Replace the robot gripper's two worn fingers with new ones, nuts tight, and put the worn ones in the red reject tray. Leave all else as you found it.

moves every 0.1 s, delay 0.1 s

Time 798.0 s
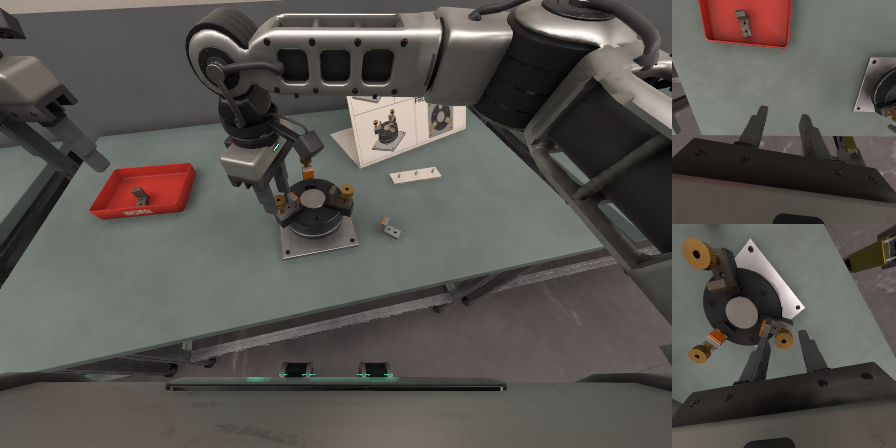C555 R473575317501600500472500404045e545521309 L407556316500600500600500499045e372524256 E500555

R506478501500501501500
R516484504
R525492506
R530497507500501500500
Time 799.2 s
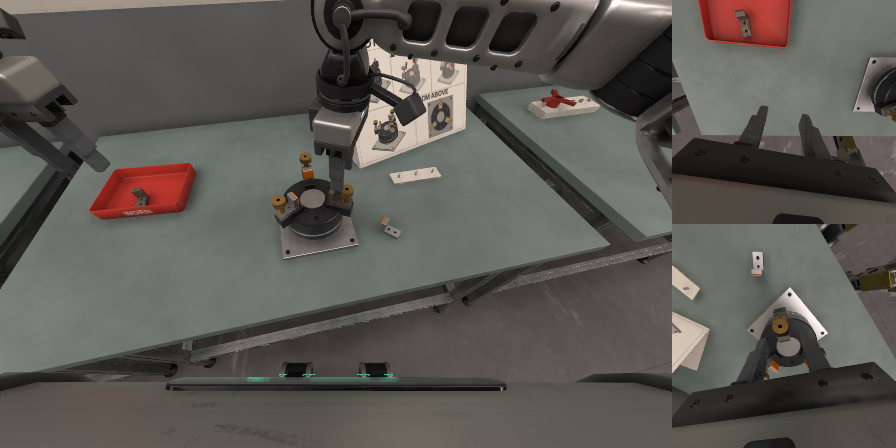C555 R503569324499600501470500405045e574519308 L407556316500600500600500499045e372524256 E500555

R503509500
R501506500
hold
R500500500500501500500
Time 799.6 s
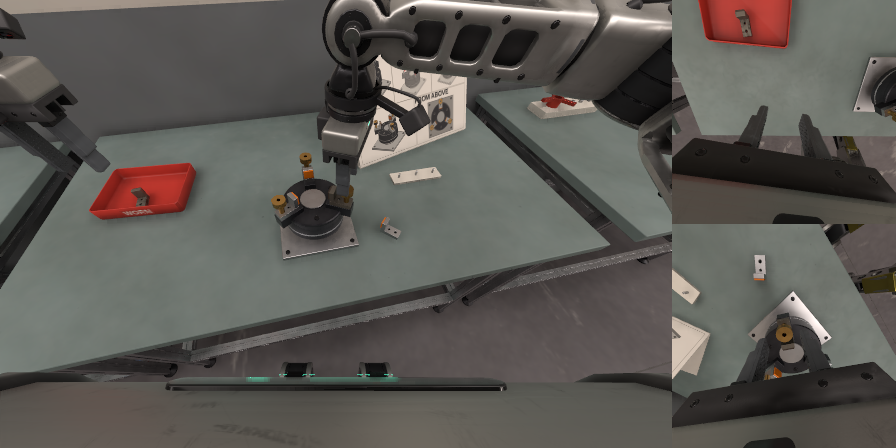C555 R504572324500600501470500405045e575520307 L407556316500600500600500499045e372524256 E500555

hold
hold
R500504500500500500497
R500507499500500499494
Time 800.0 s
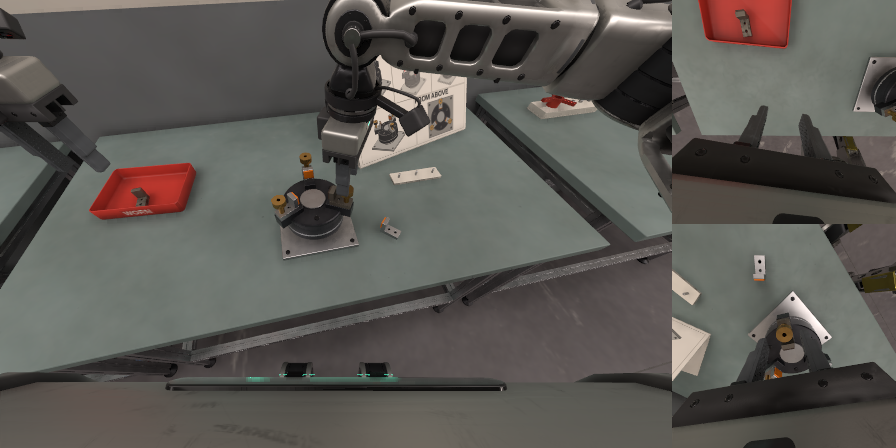C555 R504572324500600501469500405045e575520307 L407556316500600500600500499045e372524256 E500555

R501509499
R500508499500500500497
R500508500
R500508500499500500500
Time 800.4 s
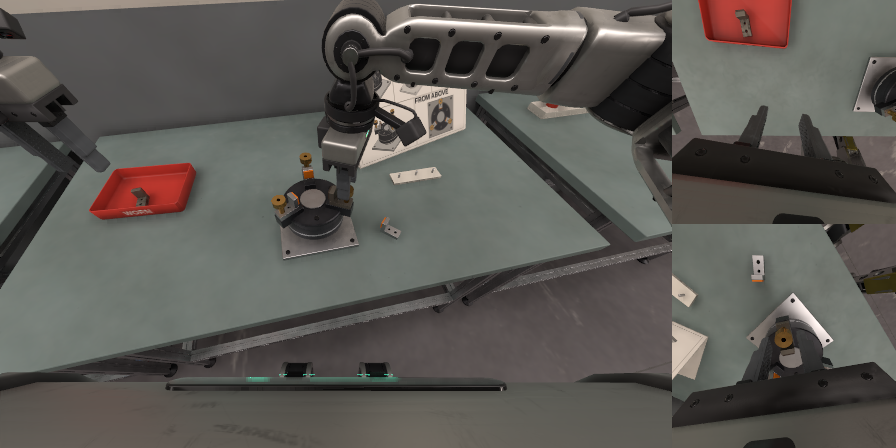C555 R504575324500600500469501405036e574522308 L407556316500600500600500499045e372524256 E500555

R500505500
hold
hold
R500500500500500500465
hold
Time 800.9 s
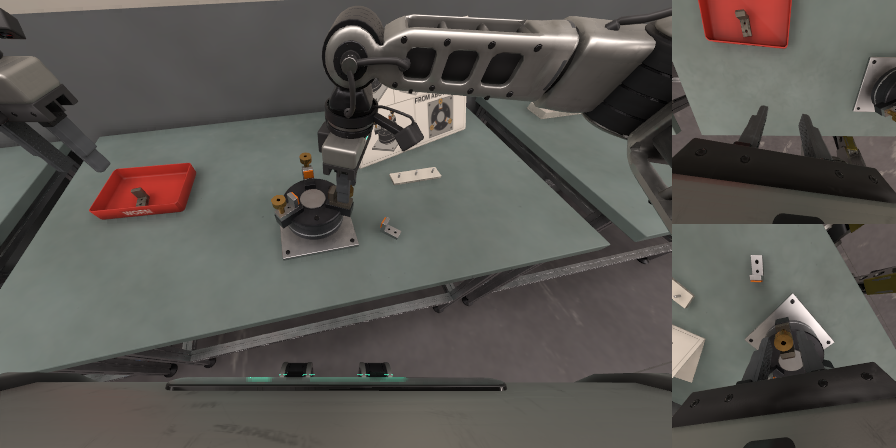C555 R504577324500600500469500405036e574523308 L407556316500600500600500499045e372524256 E500555

hold
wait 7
R499500500500499500500
hold
R499500500500499500500
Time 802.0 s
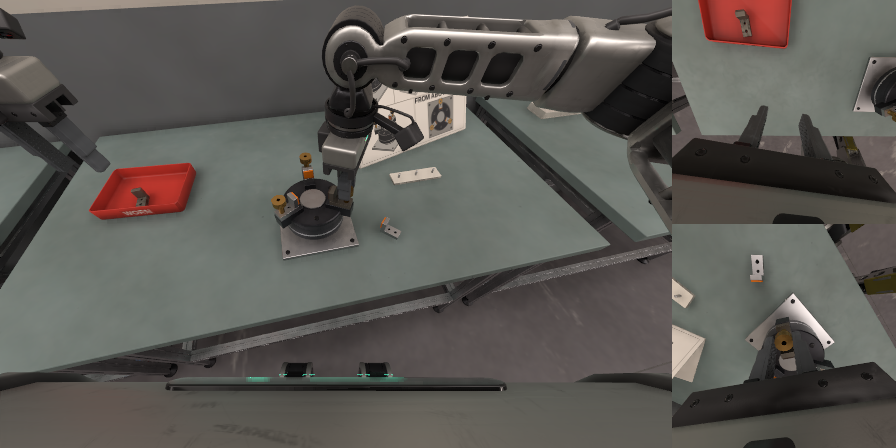C555 R504577324500600500469500405024e574523308 L407556315500600500600500499045e372524256 E500555

R499500500500498500500
hold
R500500500
R500500500500498500500
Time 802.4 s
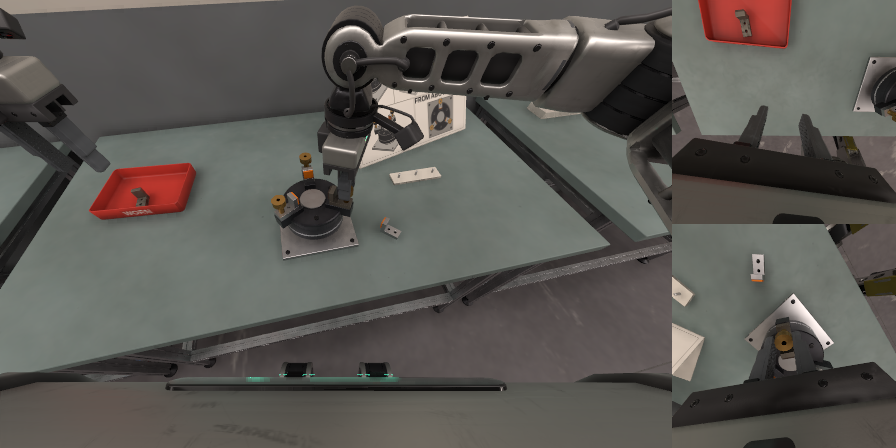C555 R504577324500600500471500404024e574523308 L407556316500600500600500499045e372524256 E500555

hold
hold
R500500500500499500500
R500500500500498500500
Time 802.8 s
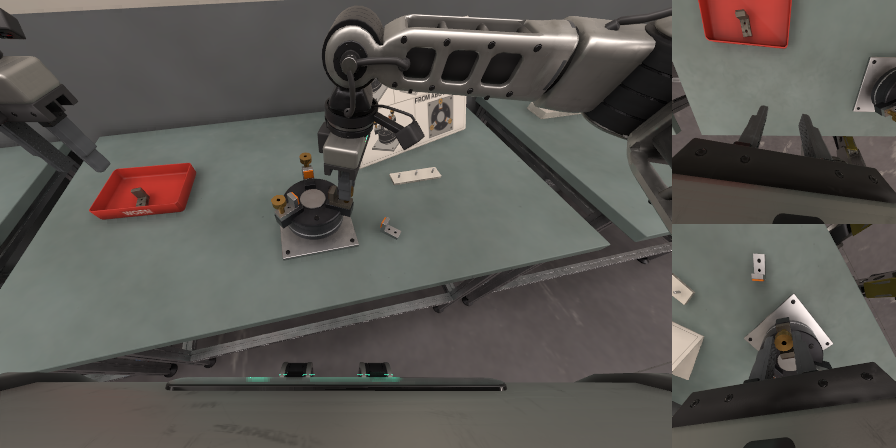C555 R504577324500600500472500404024e574523308 L407556316500600500600500499045e372524256 E500555

hold
R500500500500499500500
R500500500500498500500
hold
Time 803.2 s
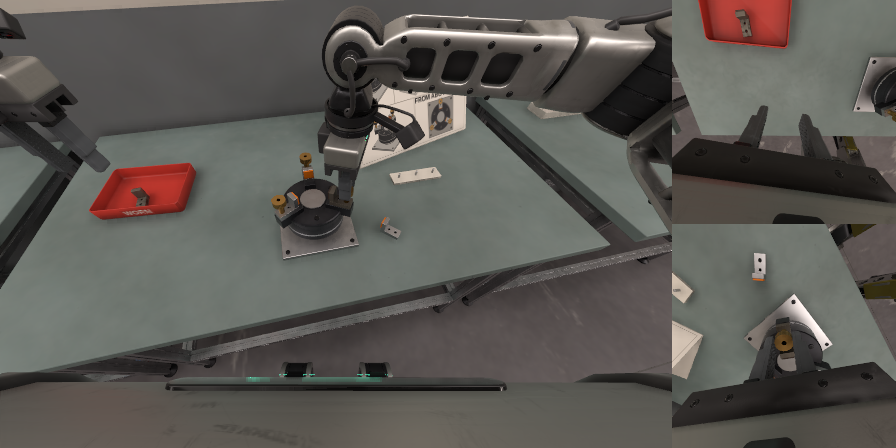C555 R504577324500600500474500403024e574523308 L407556316500600500600500499045e372524256 E500555

hold
hold
R500500500500499500505
hold
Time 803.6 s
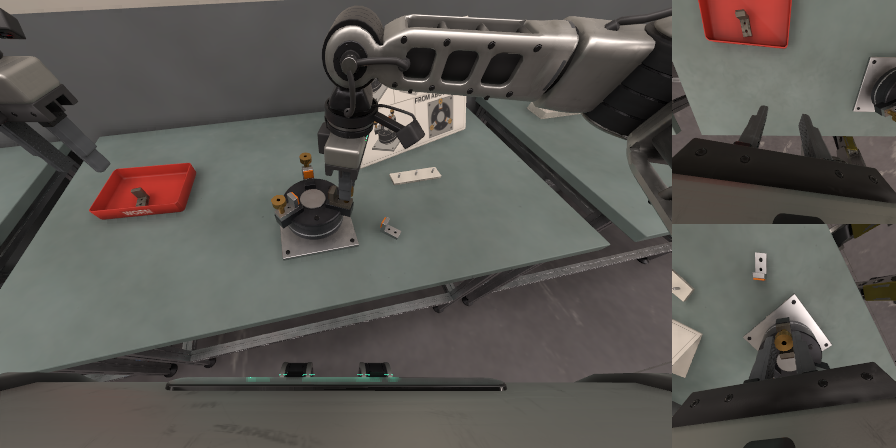C555 R504577324500600500476500403024e574523308 L407556316500600500600500499045e372524256 E500555

hold
hold
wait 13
R500500500500497500500
R500500500500491500500
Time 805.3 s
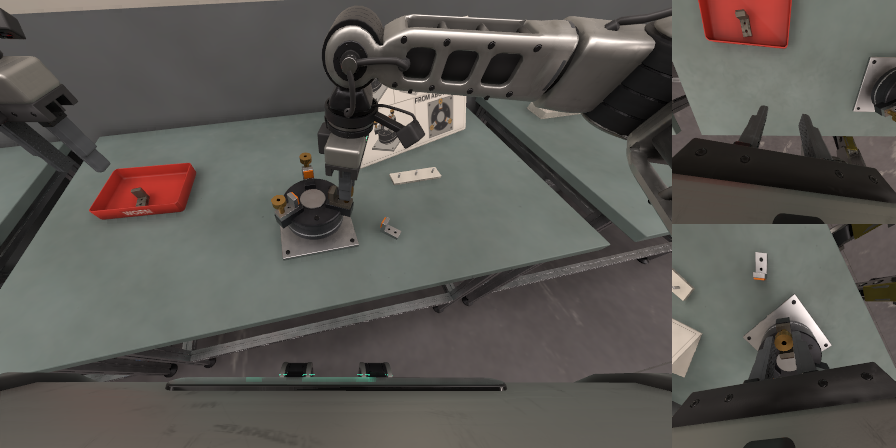C555 R504577324500600500478500403024e574523308 L407556316500600500600500499045e372524256 E500555

R500500500500486500500
R500500500500484500500
R500500500500484500500
R500500500500484500500
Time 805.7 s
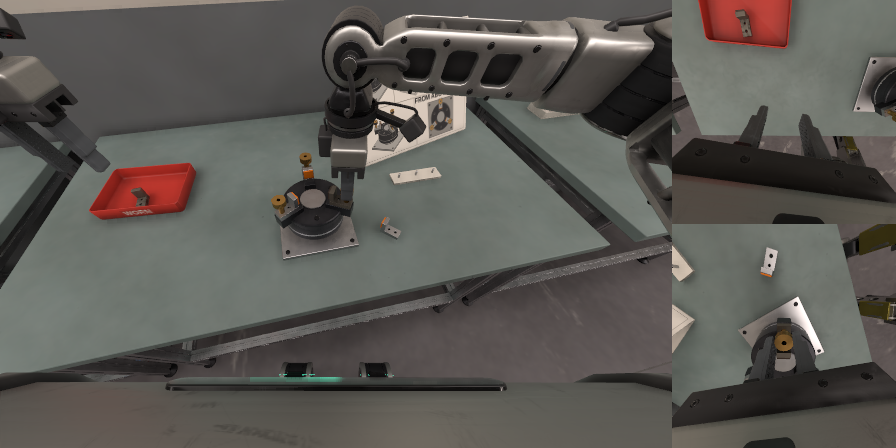C555 R504577324501600500496500400024e574523308 L407556316500600500600500499045e372524256 E500555

R500500500500484500500
R500500500500484500500
R500500500500484500500
R500500500500485500500
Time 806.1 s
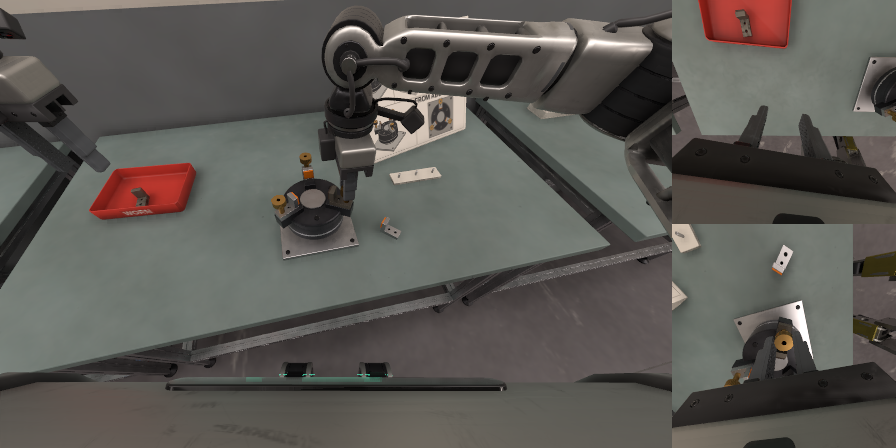C555 R504577324501600500523500403024e574524308 L407556316500600500600500499045e372524256 E500555

R500500500500485500500
R500500500500484500500
R500500500500484500500
R500500500500485500500
